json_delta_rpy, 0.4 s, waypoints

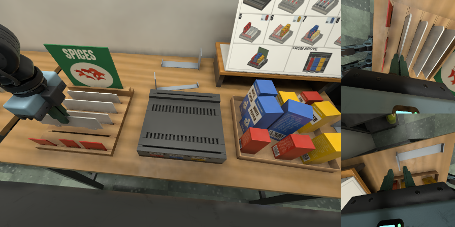R 511 -577 953, 0 0 -100, -100 2 0, 26. L 395 323 938, 0 1 -100, 100 -1 0, 2. Base. Camera 194 6 1278, 58 5 -81, 8 -100 0

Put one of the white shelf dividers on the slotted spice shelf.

{"right": {"position": {"x": 0.0, "y": 0.1, "z": 0.2}, "rotation": {"roll": 0.0, "pitch": -0.1, "yaw": 0.0}}, "left": {"position": {"x": 6.5, "y": -52.9, "z": 38.3}, "rotation": {"roll": 0.0, "pitch": 0.1, "yaw": 11.2}, "grip": 0.00}, "base": {"forward": 0.0, "left": -0.1, "turn_left": 0.0}}
